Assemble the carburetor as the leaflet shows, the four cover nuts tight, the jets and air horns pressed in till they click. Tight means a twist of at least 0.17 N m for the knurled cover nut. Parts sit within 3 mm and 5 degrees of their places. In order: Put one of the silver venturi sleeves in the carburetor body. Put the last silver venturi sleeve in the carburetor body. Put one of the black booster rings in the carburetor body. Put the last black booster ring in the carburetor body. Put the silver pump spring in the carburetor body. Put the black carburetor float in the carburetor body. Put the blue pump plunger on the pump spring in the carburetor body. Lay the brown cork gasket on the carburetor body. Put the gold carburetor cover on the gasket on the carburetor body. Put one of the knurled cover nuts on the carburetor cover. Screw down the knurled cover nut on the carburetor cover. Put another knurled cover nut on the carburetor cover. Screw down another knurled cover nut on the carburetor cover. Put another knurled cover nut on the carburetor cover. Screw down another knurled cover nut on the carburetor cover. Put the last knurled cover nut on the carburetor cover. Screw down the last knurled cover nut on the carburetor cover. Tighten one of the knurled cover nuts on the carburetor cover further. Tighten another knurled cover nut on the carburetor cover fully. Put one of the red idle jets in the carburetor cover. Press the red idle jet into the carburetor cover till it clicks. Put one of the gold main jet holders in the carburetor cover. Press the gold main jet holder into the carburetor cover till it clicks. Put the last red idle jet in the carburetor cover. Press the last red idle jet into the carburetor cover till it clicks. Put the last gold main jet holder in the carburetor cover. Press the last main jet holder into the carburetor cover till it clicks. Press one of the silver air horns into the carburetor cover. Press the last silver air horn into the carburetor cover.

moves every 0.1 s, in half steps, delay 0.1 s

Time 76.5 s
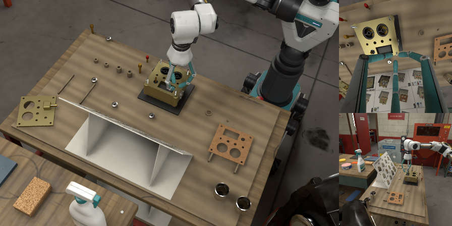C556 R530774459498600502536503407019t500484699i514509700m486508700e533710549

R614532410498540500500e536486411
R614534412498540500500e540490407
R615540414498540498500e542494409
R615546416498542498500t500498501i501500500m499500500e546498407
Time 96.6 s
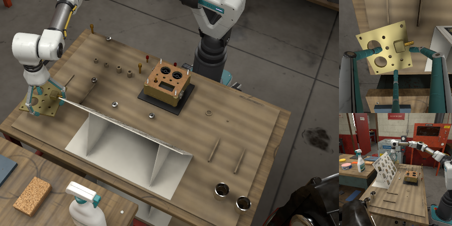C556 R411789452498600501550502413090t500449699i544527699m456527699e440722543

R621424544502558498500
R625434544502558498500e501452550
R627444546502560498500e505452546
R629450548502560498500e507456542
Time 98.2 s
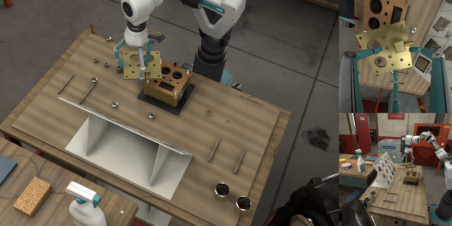C556 R494769477500600501431501428089t500449699i544527699m456526699e450694557

R601520513500560498500t500526497i471477494m530478494e517498461
R580524505500558498500
R550526497500548498500
R526524492500536498500
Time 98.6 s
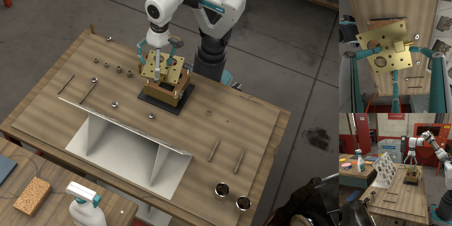C556 R509773479501600501411501454089t500448699i544526699m457526699e454693551

R510516493500522498500
Rm528477494
hold
hold
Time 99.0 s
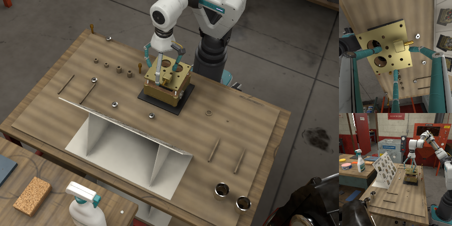C556 R510776478502600501406502465089t500448699i544526699m456526699e454693550

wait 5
R504498500
R504502498
R504506498
R504506498
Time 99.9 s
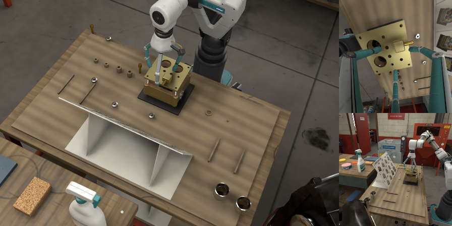C556 R510777477502600501406502465089t500448699i544526699m456525699e454693550

R504506500
R504504500
R504506502
R504506500
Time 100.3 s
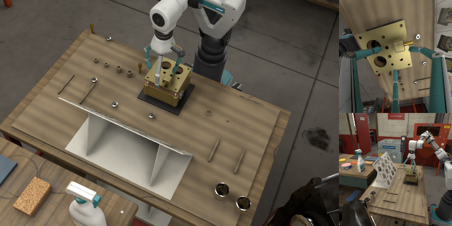C556 R510778477502600501406502465089t500448699i544526699m456525699e454693549

R502508500
R502508500i472477494m528477494
R502510500
R502510500
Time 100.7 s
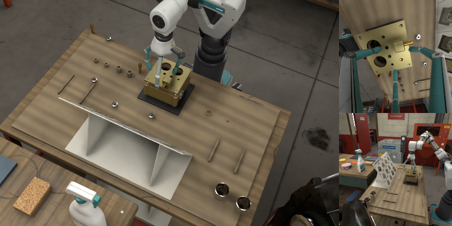C556 R510780477502600501406502465090t500448699i544525699m456525699e454694548

R502510500
R504510500
R504510500
R504510502
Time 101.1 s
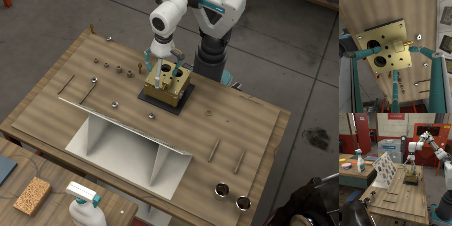C556 R510782477502600501406502465090t500447699i544525699m456525699e453695548

R504508502
hold
R504496502t500531495i467481493m534482493
Rt500508499i489498499m513497498
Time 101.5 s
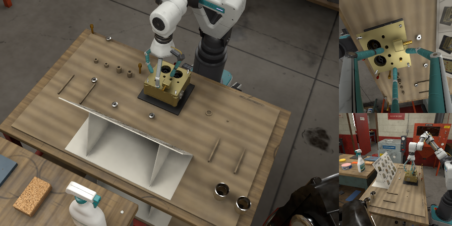C556 R511783478502600500406502465033t500472696i519506694m480506695e453695548

Ri499504501m501504501
hold
Ri501501501
hold
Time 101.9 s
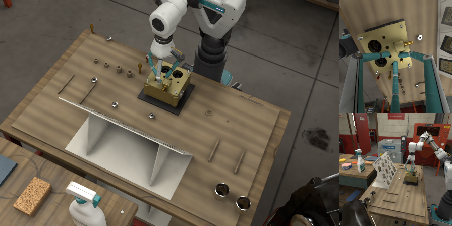C556 R511783477503600501406503465026t500475695i514509695m486508695e453695548

R500504500t500489504i515508505m485508505
Rt500493505i513507505m487507505
Rt500489504i516509504m484509504
Rt500488502i515509502m485509502
R502512500t500484500i516510500m484510501
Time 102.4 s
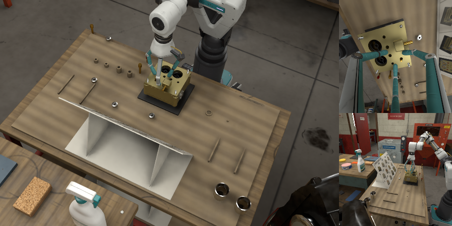C556 R510782477503600501406503465056t500464700i529517699m471517699e453695548

Rt500482500i517510500m483510501
Rt500481500i517509500m483510500
Rt500483500i515508500m486508500
Ri509505500
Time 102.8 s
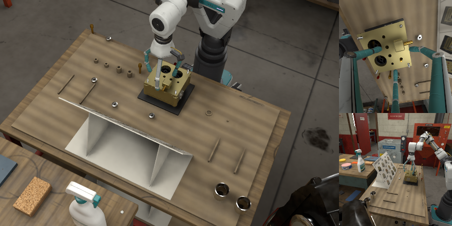C556 R510784477502600502406503465105t500440700i551529699m449530700e453696547

Rt500497500
hold
hold
hold
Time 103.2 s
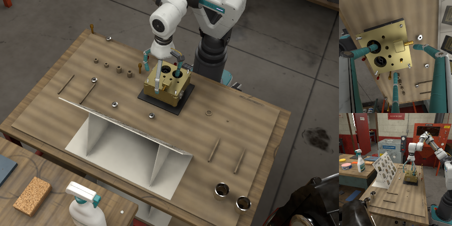C556 R510784477502600501406502465118t500435700i557533699m444533699e453696548

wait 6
R502500500
hold
hold
hold
R504476500500490500500
R502450500500478500500t500502500i497498500m503498500
R502418498500456502500t500504500i495497500m505497500
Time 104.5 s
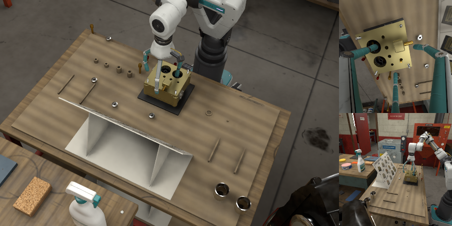C556 R510783477502600501407502463118t500435700i557533699m444533699e453695548

R501398492500436502500t500512500i485492500m515491500
R498386474500420502500t500503500i497498500m503498500e507498489
R491390454502412500500t500505500i497498500m503498500e510504473
R483438431502410500500t500508500i496497500m504498500
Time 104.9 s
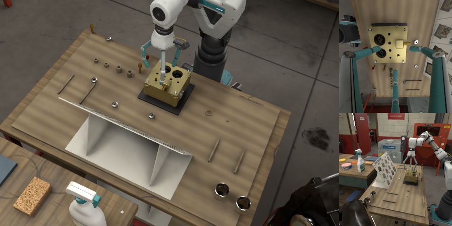C556 R510767475501600501425501434098t500442700i548527699m453527700e454695547

R480498413502408500500t500512500i493496500m507496500
R478558409500408502500t500512500i490494500m510494500
R480594415500408502500t500512500i489494500m510494500e487582429
R485614431498410500500t500512500i489494500m510494500e484588435
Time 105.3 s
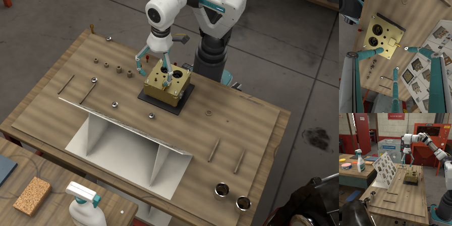C556 R507767462500600503466503406075t500457700i539522699m462522699e454704536

R488624443498410500500t500512500i490494500m510494500
R491622454498408500500t500502500i498499500m502499500
R494614464498408500500t500509498i489494498m511494498e484580465
R498596476498408502500t500503500i498499500m502499500
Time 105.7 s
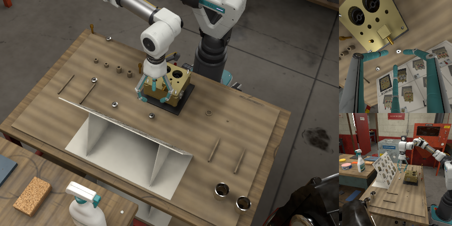C556 R505786453499600502515502401053t500468700i529517699m471517700e451717528

R501582486500412502500t500503500i497498500m504498500
R501564492500428502500t500507499i491495498m509495498
R502548496500446500500t500501500i499499500m501499500
R502528500t500498501i502501501m498501501
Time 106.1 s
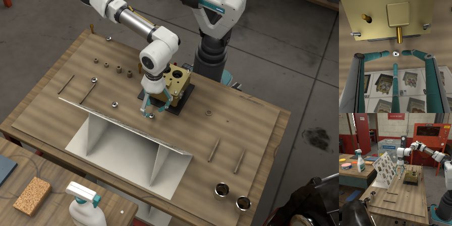C556 R505799450498600502557503418032t500477698i519511698m481511698e450725525

R502514500498484500500
hold
hold
R504498502500500500500
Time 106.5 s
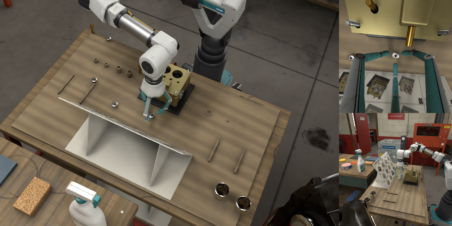C556 R505802450498600501565502424041t500473700i524513699m476513699e450727525

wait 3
R502498500
hold
hold
R502506500
R502514500t500504500i498499500m502499500
R504522498t500503499i497499499m503499499
R504524498t500507498i491495498m509495498
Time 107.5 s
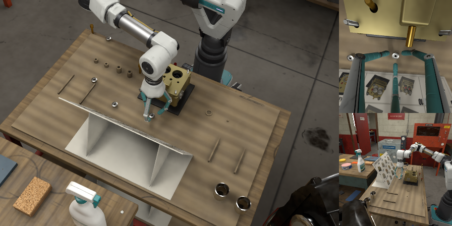C556 R505803450498600501565502424038t500475700i523513699m477513699e449728524

Rt500502500i497498500m503498500
Rt500504499i497498499m503498499
Rt500498501i502501501m498501501
Rt500501501i500500501m501500501
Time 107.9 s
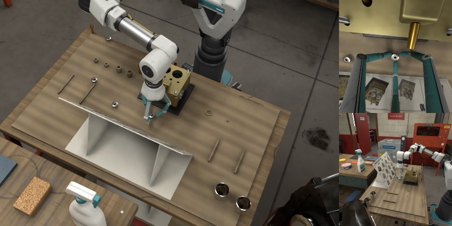C556 R505806450498600501565502424027t500480699i517510698m483510698e449729524

Rt500506501i495497501m505497501
Rm505497500
Rt500505498i494497498m506497498
Rt500508497i489494496m511494496
